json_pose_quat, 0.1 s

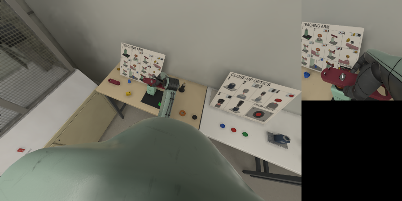R 614 126 158, 7 54 -84, 99 -13 0, 26, tips 19 25 149, 20 85 150, 8 55 76, -14 51 67. Base. Head 16 60. Camera 94 18 785, 48 13 -87, 27 -96 0
{"arm": {"position": [0.614, 0.126, 0.158], "rotation": [0.188, -0.722, -0.632, -0.212], "gripper": 0.026, "thumb": [0.019, 0.025, 0.149], "index": [0.020, 0.085, 0.150], "middle": [0.008, 0.055, 0.076], "ring": [-0.014, 0.051, 0.067]}, "base": [0.000, 0.000, 0.000], "head": [0.274, 1.049]}

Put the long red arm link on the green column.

{"arm": {"position": [0.614, 0.126, 0.157], "gripper": 0.028, "thumb": [0.019, 0.024, 0.149], "index": [0.020, 0.087, 0.150], "middle": [0.008, 0.054, 0.077]}}
